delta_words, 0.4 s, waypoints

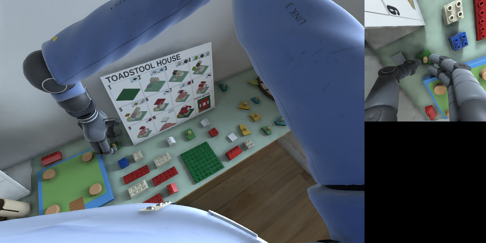R -289 578 297, 0 100 -1, 5 -1 -100, 18, tips 0 -21 177, 15 19 178, -15 19 178. Base. Camera 612, 0 82 58, 100 0 0

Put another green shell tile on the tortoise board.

R down 2 close 8t500505500i500496500m500496500 B500500500
